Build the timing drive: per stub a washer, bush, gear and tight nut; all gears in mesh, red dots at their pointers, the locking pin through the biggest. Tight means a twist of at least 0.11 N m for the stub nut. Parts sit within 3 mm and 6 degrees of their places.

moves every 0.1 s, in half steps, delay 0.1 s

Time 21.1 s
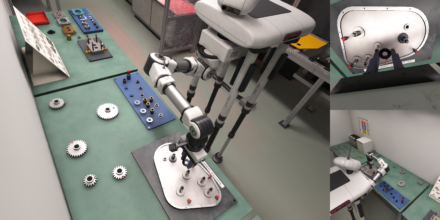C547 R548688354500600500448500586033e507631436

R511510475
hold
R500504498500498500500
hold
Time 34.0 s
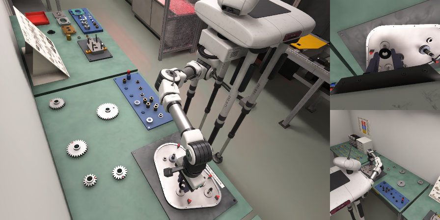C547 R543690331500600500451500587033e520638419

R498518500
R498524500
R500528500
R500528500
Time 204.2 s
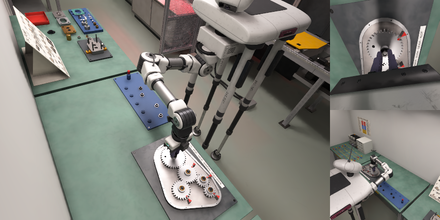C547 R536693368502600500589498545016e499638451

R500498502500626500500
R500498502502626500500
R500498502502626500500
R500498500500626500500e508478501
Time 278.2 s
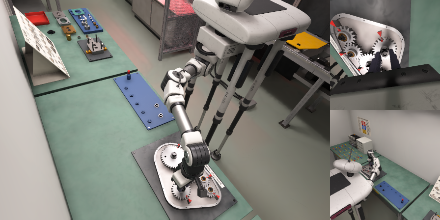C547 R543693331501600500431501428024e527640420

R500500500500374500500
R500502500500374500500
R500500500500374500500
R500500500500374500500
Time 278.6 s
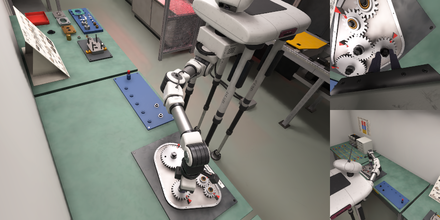C547 R543693331502600500510500400024e527642420

R500500500500374500500
R500500500500374500500
R500500500500374500500
R500500500500374500500
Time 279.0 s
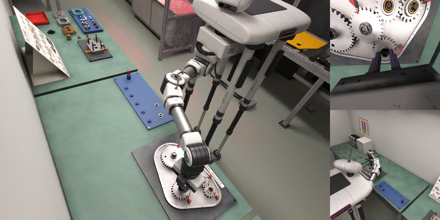C547 R543693331502600500583499444024e526643420

R500500500500374500500
R500500500500372500500
R500500500500372500500
R500502500500374500500
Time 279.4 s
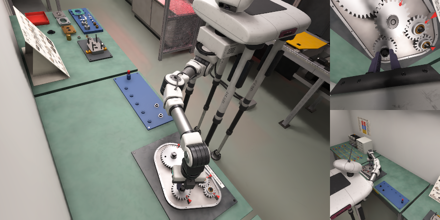C547 R543693331501600500596499528024e526645420

R500502500500374500500
R500500500500374500500
R500500500500374498500
R500500500500374498500
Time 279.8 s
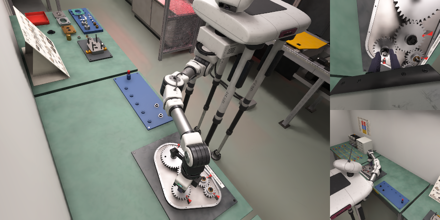C547 R543693331501600500551500586024e526645420

R500500500500374500500
R500500500498374500500
R500500500500374500500
R500500500500374500500
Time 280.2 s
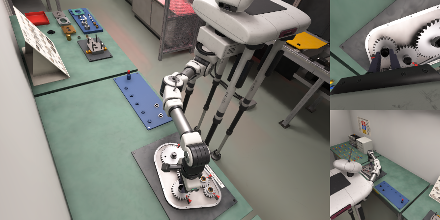C547 R543693331502600499457501590024e526646420

R502500500500382500476
R500500500500422500500
R500500500500466500500
hold
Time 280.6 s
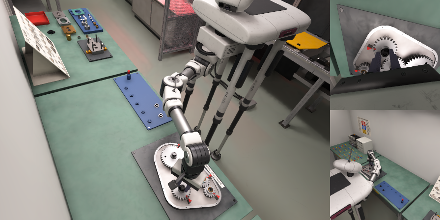C547 R543693331502600499415502553023e526647420

hold
hold
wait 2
R500500500500550500500
R500500500500598500500
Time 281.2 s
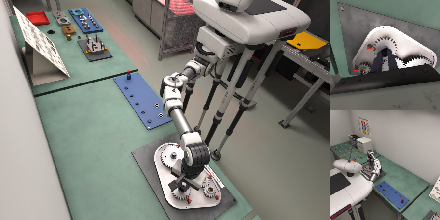C547 R543693331502600499421502561016e526647420

R500500500500624500500
R500500500500624500500
R500500500500626500500
R500500500500626500500
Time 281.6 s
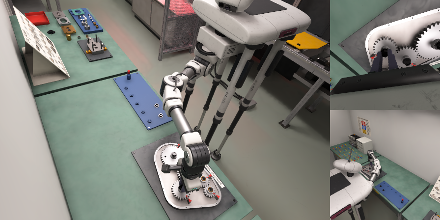C547 R543693331501600499494501600016e526646420

R500500500500626500500
R500500500500626500500
R500500500500628500500
R500500500500628500500
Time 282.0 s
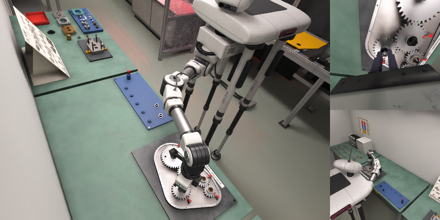C547 R543693331501600500573499568016e526645420

R500500500500626500500
R500500500500626500500
R500500500500626500500
R500500500500626500500
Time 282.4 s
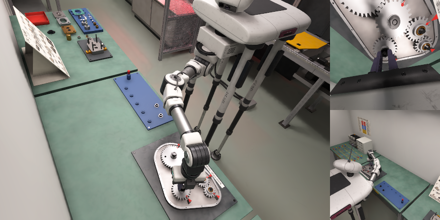C547 R543694331501600500599499488016e526644420

R500500500500626500500
R500500500500626500500
R500500500500626500500
R500500500500626500500
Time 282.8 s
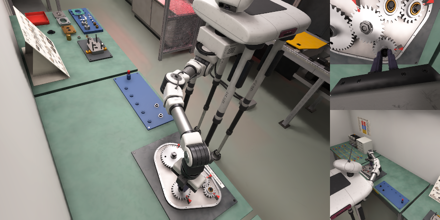C547 R543694331501600500555499416016e527643420

R500500500500626500500
R500500500500626500500
R500500500500626500500
R500500500500628500500
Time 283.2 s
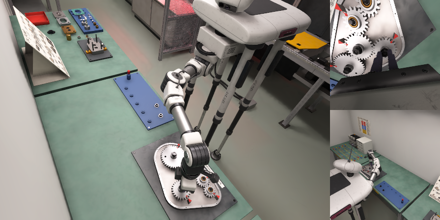C547 R543694331502600500471500404016e527641420

R500500500500628500500
R500500500500618500510
R500500500500578500508
hold
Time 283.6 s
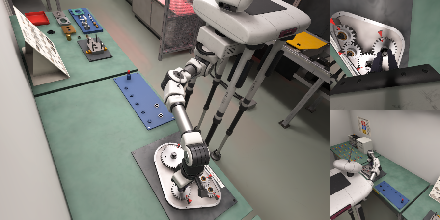C547 R543694331502600500415501447016e527640420

hold
hold
hold
R500498500500492500500
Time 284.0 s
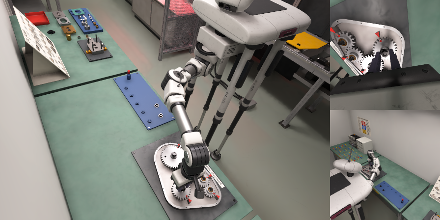C547 R543694331502600500412501453024e527639420

R500500500500452500500
R500500500500406500500
R500500500500380500500
R500500500500374500500
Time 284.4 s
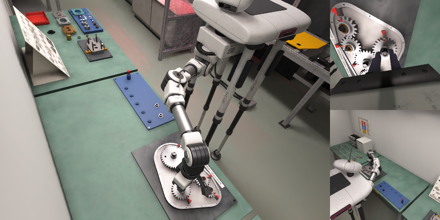C547 R543694331502600500448501415024e527640420

R500502500500374500500
R500502500500374500500
R500500500500374500500
R500498500500374500500
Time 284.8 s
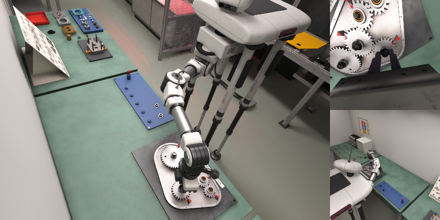C547 R543694331502600500521500402024e527642420

R500500500500374500500
R500502500500374500500
R500502500500374500500
R500500500500374500500
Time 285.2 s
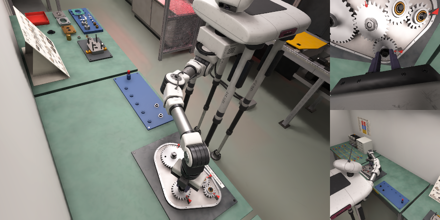C547 R543694331502600500593499463024e527644420

R500500500500374500500
R500500500500374500500
R500500500500374500500
R500500500500374500500
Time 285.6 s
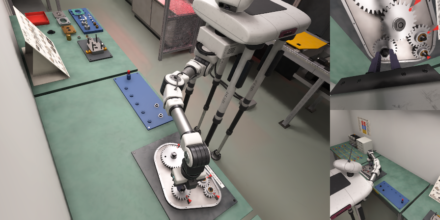C547 R543694331501600500593499537024e526644420

R500500500500374500500
R500500500500374498500
R500500500500374498500
R500500500500374500500
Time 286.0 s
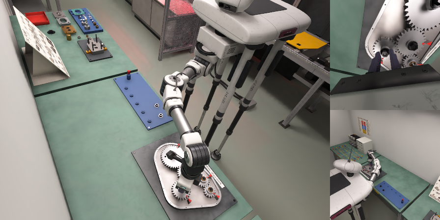C547 R543694331502600500531500595024e526645420

R500500500500372500500
R500500500500372500500
R500500500500374500500
R500500500500382500476
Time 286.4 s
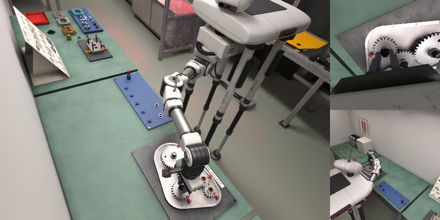C547 R543694331502600500447501585024e526646420

R500500500500422500500
hold
R500500500500494500500
hold
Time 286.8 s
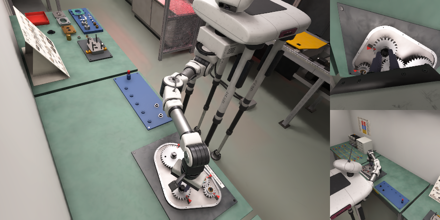C547 R543694331502600500415502553017e526647420

hold
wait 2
R500500500500548500500
R500500500500594500500
R500500500500618500500
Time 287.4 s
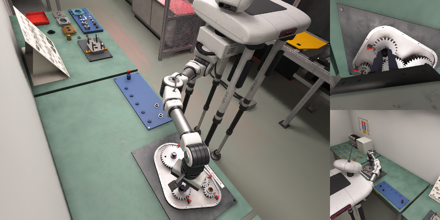C547 R543694331502600500427501568016e526647420

R500500500500620500500
R500500500500620500500
R500500500500622500500
R500500500500620500500
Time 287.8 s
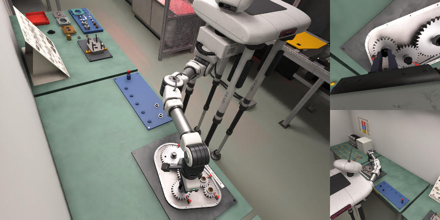C547 R543694331502600500501500600016e526646420

R500500500500620500500
R500500500500620500500
R500500500500622500500
R500500500500622500500
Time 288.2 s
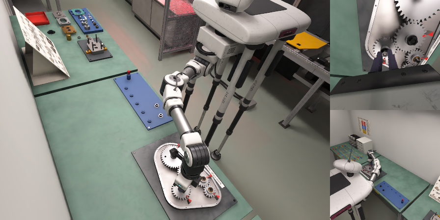C547 R543694331502600500567499574016e526645420

R500500500500620500500
R500500500500620500500
R500500500500622500500
R500500500500622500500
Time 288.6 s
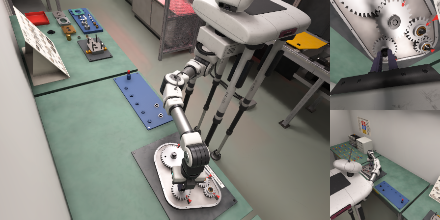C547 R543694331502600500599498489016e526644420

R500500500500620500500
R500500500500620500500
R500500500500620500500
R500500500500622500500
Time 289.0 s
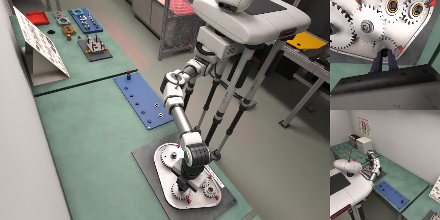C547 R543694331502600500559499419016e526642420

R500500500500618500500
R500500500500606500500
R500500500500590500500
R500500500500572500500e500504498
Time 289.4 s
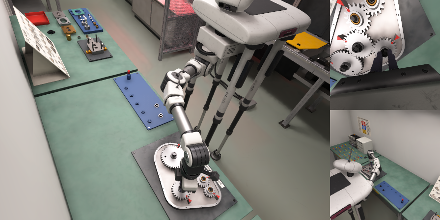C547 R543694331501600500486500401016e527641420

R500500500500558500500
R500500500500546500500
R500500500500536500500
R500500500500526500500
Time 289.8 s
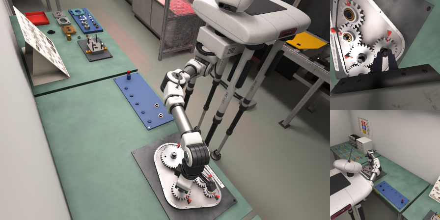C547 R543694331501600500450500413016e527641420

R500500500500518500500
R500500500500510500500
hold
hold
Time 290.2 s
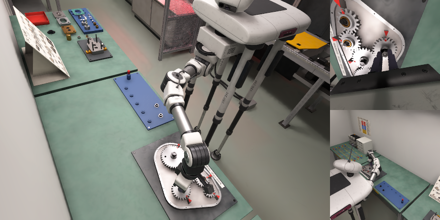C547 R543694331501600500441501419016e527641420

R500500500500502500510
R500498500500502500508
hold
hold
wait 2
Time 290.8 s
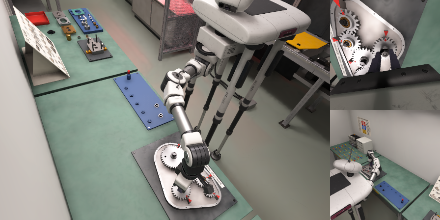C547 R543694331501600500441501419024e527641420

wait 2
R500488500
R500474502
R499468506500496500500
R496474518500488498500
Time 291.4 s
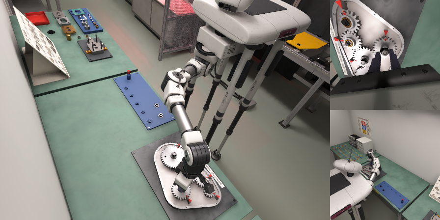C547 R543691331501600500441500419024e527639421

R489486545502466498500
R481494574502446500500
R476500604502426500500
R474502620500414500500
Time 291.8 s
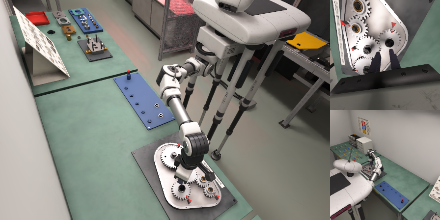C547 R541688342501600500464501407024e515636431

R471502629502406498500
R471500629502406498505
R471500629502406498500
R473500630502406500500e437516611
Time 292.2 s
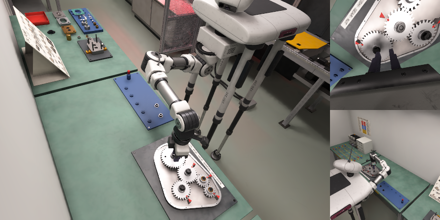C547 R535688367501600500526500403024e499635453

R473500630502404500500
R471500629502404498500
R470500631502406498500
R470500631502406498500
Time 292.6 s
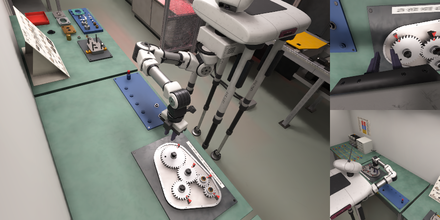C547 R529688393500600500580500439029e489639477

R473500630502406500500
R471500629502406498500e494512634
R471500629502406498500e505506642
R471500629502406498500e519502645
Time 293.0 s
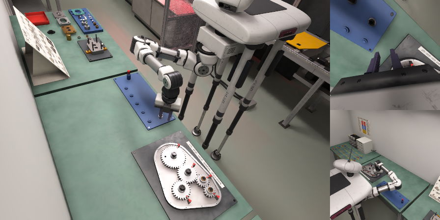C547 R524688415499600500600501491029e486643496

R473502624502410498500e530504642
R475506614502418498500e537512633
R481516592502432498500e536518609
R486530571502448498500e536508589
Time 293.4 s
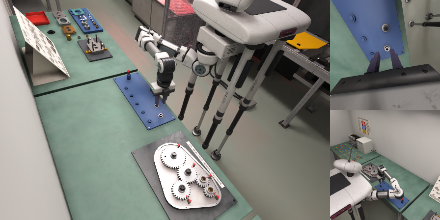C547 R518689442500600500583501556029e493646530

R489540545500468500500e528510556
R493542527500482500500e516518534
R499532510
R500520504
